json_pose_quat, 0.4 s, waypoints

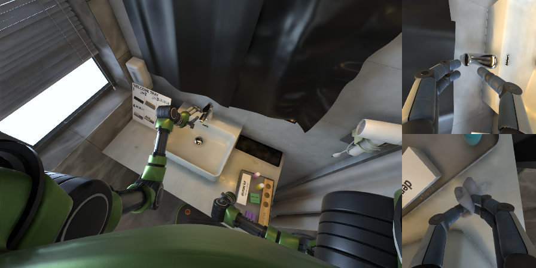R 206 -127 853, 4 -1 -100, -72 69 -4, 0, tips 0 -5 146, 12 11 146, -12 10 147. L 627 75 1115, 67 -62 -41, -37 20 -91, 30, tips 0 24 146, 12 -23 146, -12 -23 146. Base. Camera 99 5 1823, 49 5 -87, 9 -100 0
{"right": {"position": [0.206, -0.127, 0.853], "rotation": [0.017, -0.394, 0.919, -0.014], "gripper": 0.000, "thumb": [0.000, -0.005, 0.146], "index": [0.012, 0.011, 0.146], "middle": [-0.012, 0.010, 0.147]}, "left": {"position": [0.627, 0.075, 1.115], "rotation": [0.194, -0.375, 0.751, -0.507], "gripper": 0.030, "thumb": [0.000, 0.024, 0.146], "index": [0.012, -0.023, 0.146], "middle": [-0.012, -0.023, 0.146]}, "base": [0.000, 0.000, 0.000]}

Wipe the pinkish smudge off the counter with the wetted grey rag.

{"right": {"position": [0.203, -0.126, 0.823], "rotation": [0.007, -0.399, 0.917, -0.008], "gripper": 0.001, "thumb": [0.000, 0.023, 0.127], "index": [0.012, -0.008, 0.136], "middle": [-0.012, -0.014, 0.135]}, "left": {"position": [0.627, 0.076, 1.116], "thumb": [0.000, 0.024, 0.145], "index": [0.012, -0.023, 0.147], "middle": [-0.012, -0.023, 0.147]}, "base": [0.000, 0.000, 0.001]}
